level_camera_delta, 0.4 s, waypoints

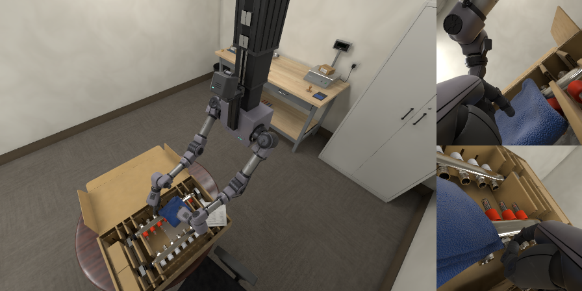R -415 1241 523, -9 100 3, -26 0 -97, 0, tips 33 78 94, 26 110 121, 5 40 64, -11 37 59, -27 36 54. L -230 1227 460, -40 89 22, 66 45 -60, 39, tips 15 -9 125, 24 -83 126, 5 -44 74, -11 -40 66, -27 -37 60. Base. Camera 1338, 1 75 66, 100 -1 0

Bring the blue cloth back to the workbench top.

R500500500t500500500i500501500m500500499r500500500l500500500 L488503478505495507499t500500500i500500500m500500500r500500499l500500500
